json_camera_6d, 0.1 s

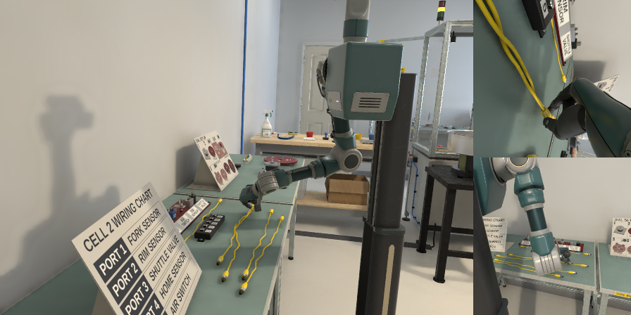R 68 210 1621, 26 59 77, -92 -9 38, 1, tips 15 35 124, 16 57 125, 6 45 63, -10 42 56, -22 42 50. Base. Camera 535, 3 -98 -18
{"arm": {"position": [0.068, 0.210, 1.621], "rotation": [-0.298, 0.803, -0.516, -0.919, -0.095, 0.382], "gripper": 0.001, "thumb": [0.015, 0.035, 0.124], "index": [0.016, 0.057, 0.125], "middle": [0.006, 0.045, 0.063], "ring": [-0.010, 0.042, 0.056], "little": [-0.022, 0.042, 0.050]}, "base": [0.000, 0.000, 0.000]}

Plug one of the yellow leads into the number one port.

{"arm": {"position": [0.070, 0.222, 1.623], "rotation": [-0.305, 0.802, -0.514, -0.913, -0.093, 0.397], "gripper": 0.000, "thumb": [0.020, 0.071, 0.105], "index": [0.023, 0.022, 0.105], "middle": [0.006, 0.045, 0.063], "ring": [-0.010, 0.042, 0.056], "little": [-0.022, 0.041, 0.051]}, "base": [0.000, 0.000, 0.000]}
